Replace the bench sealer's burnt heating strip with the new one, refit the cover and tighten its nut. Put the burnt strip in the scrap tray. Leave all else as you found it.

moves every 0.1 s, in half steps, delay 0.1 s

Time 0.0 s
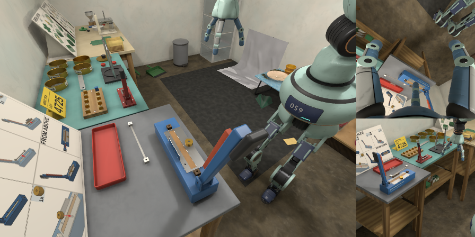C542 R541557424500600500559500419142t500418647i571541647m429541647e619460408

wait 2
R499500498500502500500
R500502496500506500500
R501502493500510500500
R500502488500514500500
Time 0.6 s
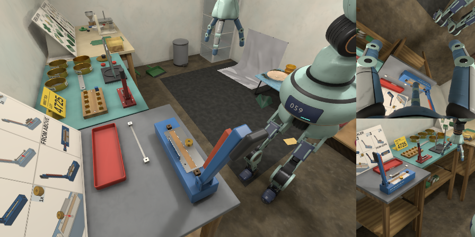C542 R541557423500600500557500418142t500418647i571541647m429541647e619460408

R500504487500518500500
R500504484500520500500
R500506479500524500500
R501506477500528500500
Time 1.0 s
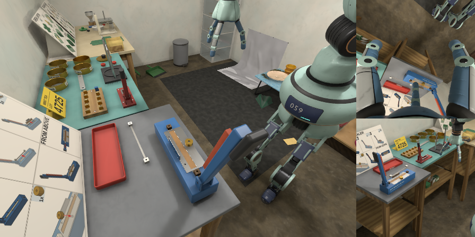C542 R541558420500600500544500410142t500418647i571541647m429541647e619460407

R502506474502532499500
R503508471501536497500
R502508470499540498500
R502508467500542500500
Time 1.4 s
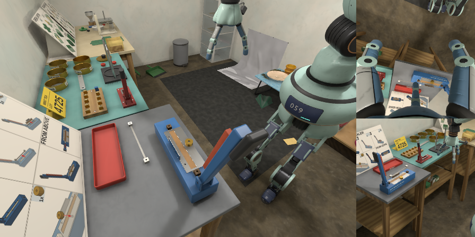C542 R541560414501600501520501402142t500418647i571541647m429541647e619460406

R505510463500546500500
R505510463500546500500
R505510463500548500500
R508510459501554502500
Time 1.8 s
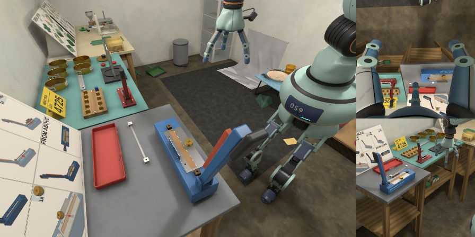C542 R542562406501600501485501401142t500418647i571541647m429541647e619460405

R510510456501556502500
R510510456500556500500
R509510454500560500500
R511510453500560500500
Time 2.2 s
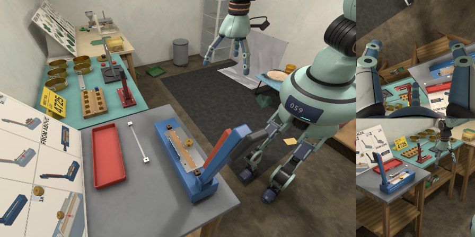C542 R544564396501600502445502417142t500418647i571541647m429541647e620460403

R514510451500562500500
R517512452500564500500
R518512454500564500500
R517510452501566502500
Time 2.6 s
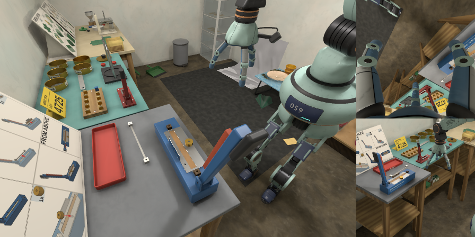C542 R548567386502600502413502451142t500418647i571541647m429541647e620460400

R519510451501566502500
R522510452501566502500
R523510454500566500500
R524510455498564501500
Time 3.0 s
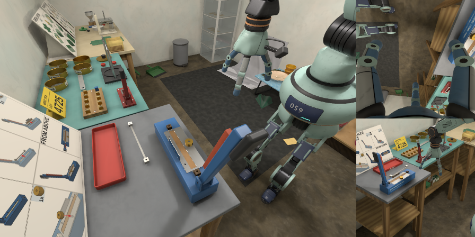C542 R552569375501600503400501500142t500418647i571541647m429541647e621460398

R525510454499566503500
R528508455501566502500
R527506458500562500500
R525508459498562501500
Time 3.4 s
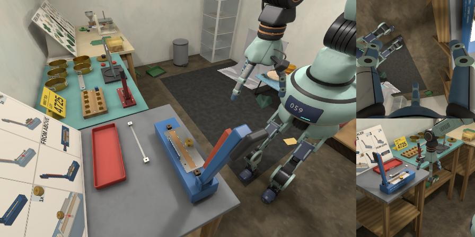C542 R558571365501600502412500548142t500418647i571541647m429541647e622460396

R526508461499560503500
R527506462501558502500
R528506464498558501500
R527506467498556501500
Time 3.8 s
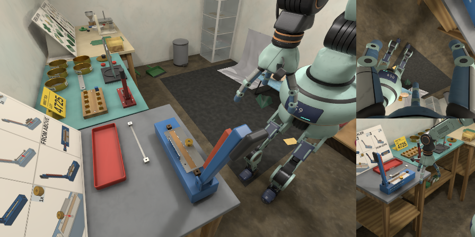C542 R564572357501600502443498582142t500418647i571541647m429541647e623460394

R527506467498552501500
R527506470498550501500
R526504472500548500500
R525504475500544500500
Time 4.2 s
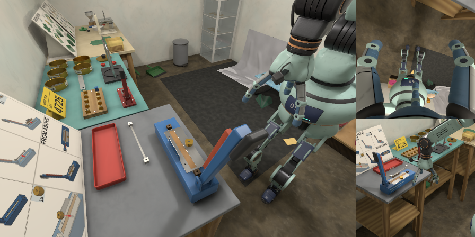C542 R570574350500600501479499598142t500418647i571541647m429541647e625460393

R523504476498542501500
R522504477498540501500
R519502481498536501500
R518502483499532498500
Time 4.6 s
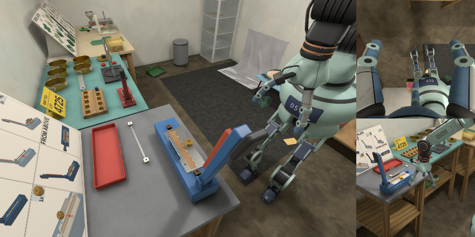C542 R575574345500600501511499599142t500418647i571541647m429541647e626460392

R517502486499528498500
R516502487498524501500
R512502489498520501500
R510502490500516500500
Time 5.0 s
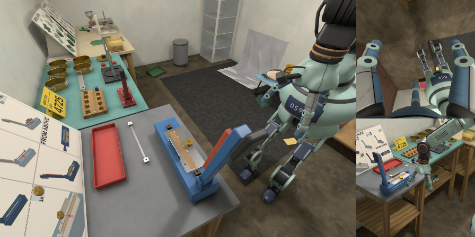C542 R579575341500600500531500595142t500418647i571541647m429541647e627460392

R508502493500514500500
R506500494500510500500
R504500498500506500500
R502500499
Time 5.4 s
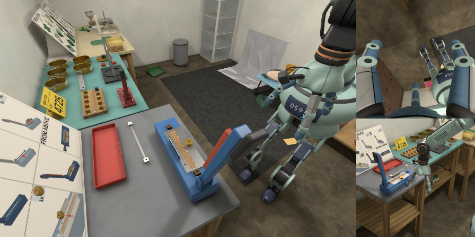C542 R580575340500600500540500592142t500418647i571541647m429541647e627460391

hold
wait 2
B503498500
B510493500
B519487500
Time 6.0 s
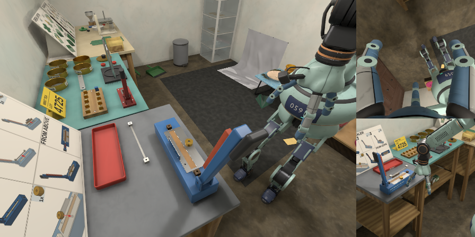C542 R580575340500600500540500592142t500418647i571541647m429541647e627460391

B528481500
B535476500
B542472500
B546469499
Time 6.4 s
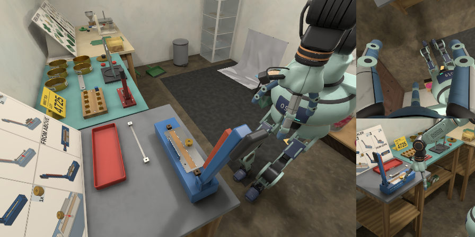C542 R567575339499600500540500592142t500418647i571541647m429541647e613460391

B550466499
B552465500
B552465500
B550467500
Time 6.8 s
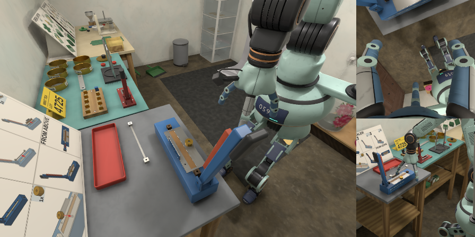C542 R541575339500600500540500592142t500418647i571541647m429541647e587460390

B546469500
B542472500
B535476499
B528481499
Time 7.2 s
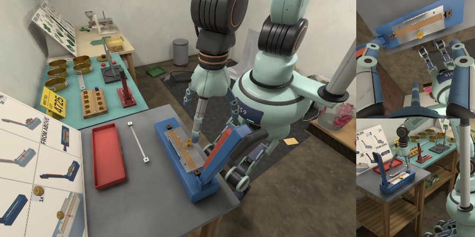C542 R515575337500600500540500592142t500418647i571541647m429541647e562460389

B519487500
B510493500
hold
hold
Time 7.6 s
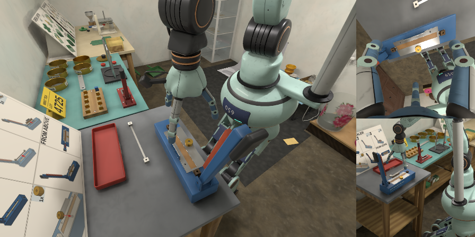C542 R504575337500600500540500592142t500418647i571541647m429541647e551460388

hold
hold
hold
R500504500t500505501i494497502m506497502
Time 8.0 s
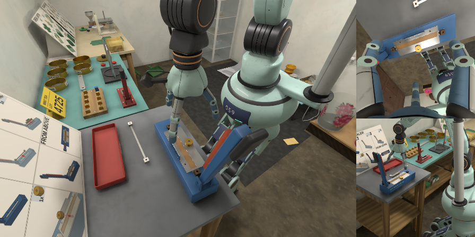C542 R505575337500600500540500591142t500418647i571541647m429541647e551460388

R503508501t500518505i476486506m524486506
R501510502t500504500i496498500m504498500
R501510502t500500498
R501510502t500495497i507504496m493504496
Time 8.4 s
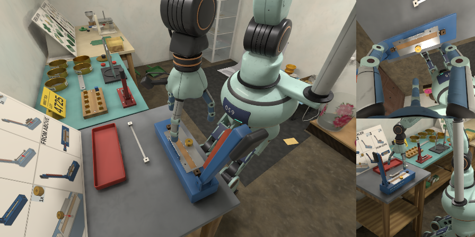C542 R505577337500600500540500592118t500430650i557533651m443533651e551460388

R501510502t500500499i502501498m498501498
R501510502t500505500i499499499m501499499
R502510504t500507499i497498499m503498499
R501508502
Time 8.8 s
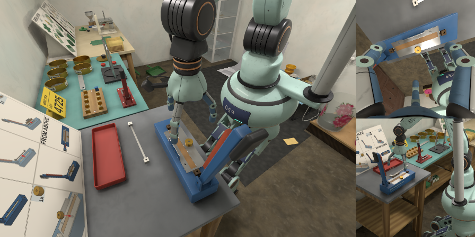C542 R505579338500600500540500592130t500427647i563536647m437536647e550460387

R501508502t500503500i497498500m503498500
R503508501i496498500m504498500
R503508501t500507500i496498500m504498500
R501510502i496498500m504498500
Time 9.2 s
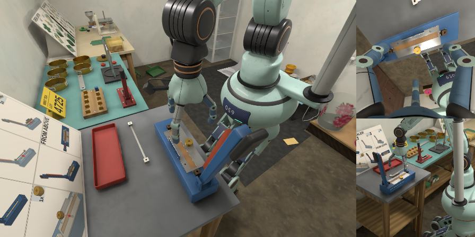C542 R505581338500600500540500591120t500432647i559534647m441534647e549461387

R501510502t500507500i496498500m504498500
R503508501t500505500i496497500m504497500
R504508503t500505500i491495500m509495500
R502510504t500505500i496497500m504497500
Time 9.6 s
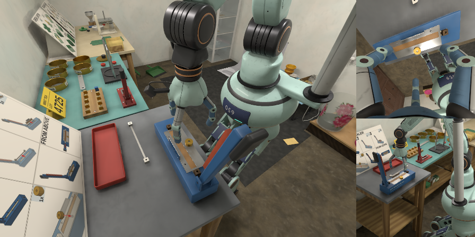C542 R506583338500600500540500591108t500440647i555532647m445532647e549461386

R501510502t500506500i496498500m505498500
R501510502t500505500i496498500m504498500
R501508502t500506500
R501508502t500505500i496497500m504497500
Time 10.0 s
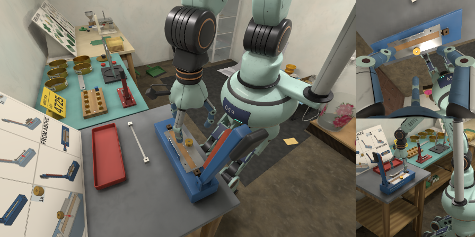C542 R506585339500600500540500592094t500447647i549528647m452528647e548462385

R503510501t500505500i496497500m504497500
R503510501t500504500i496497500m504497500
R503510501t500504500i495498500m504498500
R501508502t500505500i495498500m505498500
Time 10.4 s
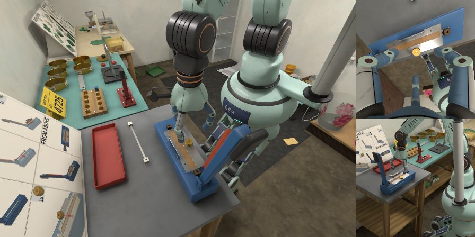C542 R506587339500600500540500592083t500453647i544525647m456525647e547462385

R501508502t500505500i491495500m509495500
R501510502t500505500i496497500m504498500
R501510502t500505500i496497500m504497500
R501510502t500505500i496498500m504497500
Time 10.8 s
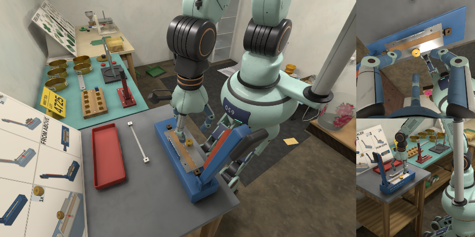C542 R507589340500600500540500592068t500459647i537521647m463521647e546463384

R501510502t500505500
R503508501t500505500i495498500m504498500
R503508501t500504500i496497500m505498500
Ri496497500m505498500
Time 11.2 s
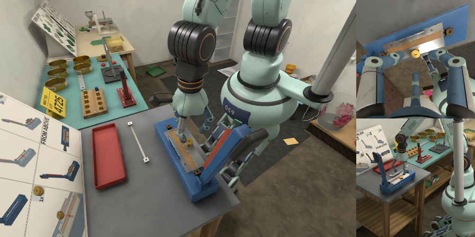C542 R507591340500600500540500592058t500465647i533519647m467519647e546463383

Rt500510497i488493496m513493496
Rt500520492i475486489m524486489
Rt500498501i500501501m499500501
R500502500t500491503
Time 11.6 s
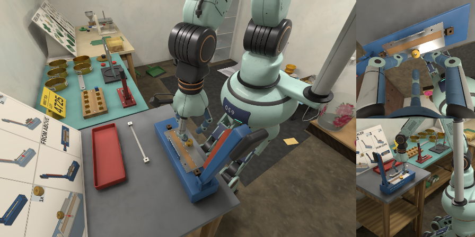C542 R507592340500600500540500592032t500476644i521512643m480512643e545463383

R500510500
R500520500
R500526500m498501500
R501526502i501500500
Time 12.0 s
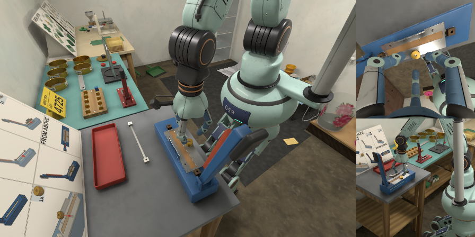C542 R507594340500600500540500592048t500467647i527516647m472516647e544464381

R503526501
R503526501
R500524500
R500522500
